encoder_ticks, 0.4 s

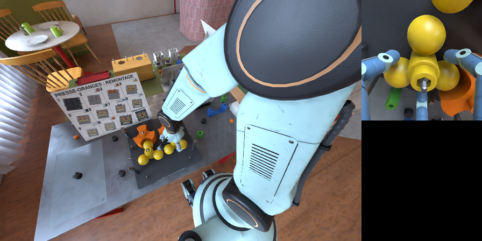R joints -23 9 138 -10 25 29, 275 119 896, 1 -1 -100, 100 4 1, 70, tips 0 -43 146, 37 21 146, -37 22 146. Torso joints 255. Base. Camera 38 183 1489, 49 -21 -85, -38 -92 0
1791,2151,3616,1935,2335,2377,70,0,-43,146,37,21,146,-37,22,146,255,0,0,2048

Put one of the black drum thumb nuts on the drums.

1795,2079,3588,1969,2433,2314,70,0,-42,147,38,21,146,-38,22,146,255,0,0,2048
